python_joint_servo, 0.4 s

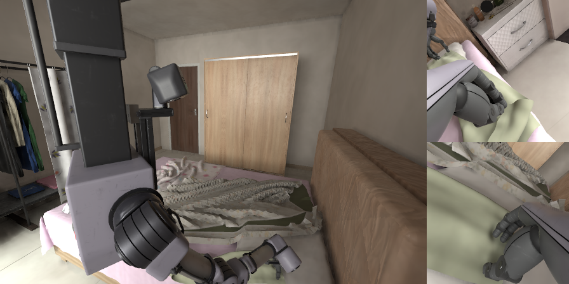R joints 30 -1 58 28 -61 -50, 619 -183 559, 2 3 -100, 74 67 4, 45, tips 15 17 125, 23 77 125, 5 77 125, -13 77 122, -34 78 110. L joints -26 0 121 38 -82 -68, 247 159 544, -4 -6 -100, -38 92 -4, 0, tips 14 -46 122, 21 -51 125, 5 -49 124, -11 -51 122, -29 -52 109. Torso joints 278. Base. Camera -28 -559 1380, 56 79 -25, 82 -57 1
right.servo_j([0.529, -0.015, 1.016, 0.493, -1.062, -0.867])
right.gripper.move(0.045)
right.move_thumb(0.015, 0.017, 0.125)
right.move_index(0.023, 0.077, 0.125)
right.move_middle(0.005, 0.077, 0.125)
right.move_ring(-0.013, 0.077, 0.122)
right.move_little(-0.034, 0.078, 0.110)
left.servo_j([-0.455, 0.002, 2.106, 0.657, -1.434, -1.179])
left.gripper.move(0.000)
left.move_thumb(0.014, -0.046, 0.122)
left.move_index(0.021, -0.051, 0.125)
left.move_middle(0.005, -0.049, 0.124)
left.move_ring(-0.011, -0.051, 0.122)
left.move_little(-0.029, -0.052, 0.109)
torso.move(0.278)
base.move(0.000, 0.000, 0.000)

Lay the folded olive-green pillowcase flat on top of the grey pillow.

right.servo_j([0.532, -0.013, 0.998, 0.497, -1.048, -0.876])
right.gripper.move(0.046)
right.move_middle(0.005, 0.077, 0.126)
right.move_ring(-0.013, 0.078, 0.122)
right.move_little(-0.035, 0.078, 0.110)
left.move_thumb(0.019, -0.070, 0.109)
left.move_index(0.020, -0.033, 0.117)
left.move_middle(0.005, -0.041, 0.120)
